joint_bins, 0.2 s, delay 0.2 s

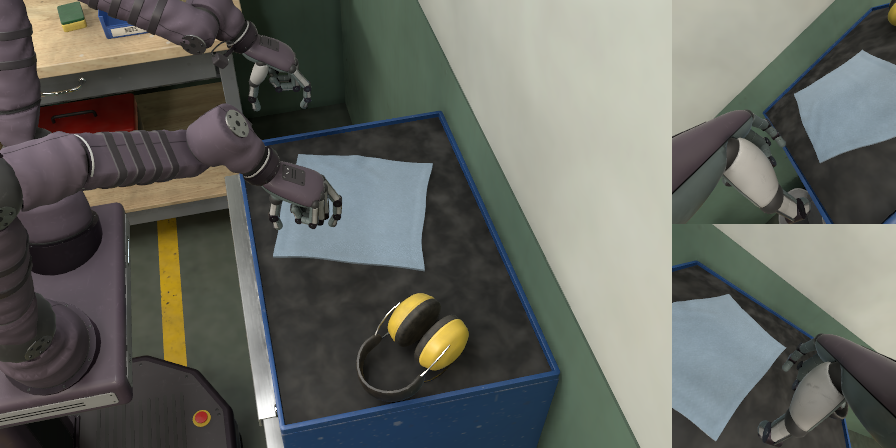R joints -37 10 -6 127 -67 41 86, 535 -71 1085, 0 0 -100, 99 -17 0, 51, tips 15 -4 140, 15 90 141, 6 35 79, -9 32 70, -22 32 62. L joints 4 -1 9 123 -33 25 15, 540 261 1083, 0 0 -100, -99 17 0, 52, tips 15 5 140, 15 -90 141, 7 -35 80, -9 -32 70, -23 -32 62. Torso joints 530. Camera 465 -958 2062, 9 66 -74, 98 -19 -5

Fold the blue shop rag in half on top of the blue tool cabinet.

122 138 130 137 120 133 162 61 128 131 128 128 121 128 128 128 128 128 128 128 128 128 128 128 140 128 128 127 118 120 63 128 124 128 128 135 128 128 128 128 128 127 128 128 128 128 128
